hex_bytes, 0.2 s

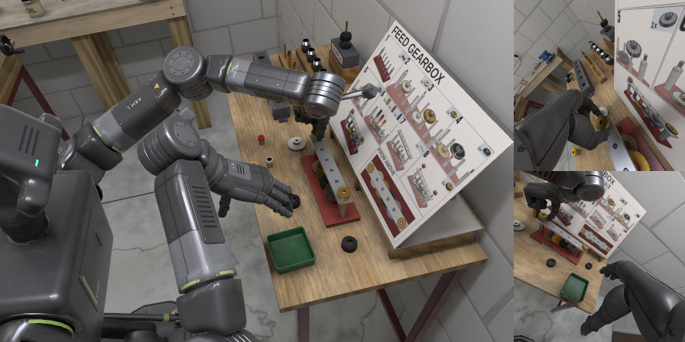R -64 571 423, 0 100 0, 99 0 14, 96, tips 15 -12 123, 21 106 124, 4 106 125, -13 107 122, -28 104 102. L 85 668 717, 0 100 0, 14 0 -99, 12, tips 15 -28 124, 15 -66 125, 7 -45 63, -10 -43 56, -22 -42 51. Base. Camera 782, -8 74 66, 99 10 0

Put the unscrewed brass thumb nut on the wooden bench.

8008008008008008000008008008008008008008008008008008008008008008007FF8007E5800800800FFF800800800800800800800800800800800800800800800800800800
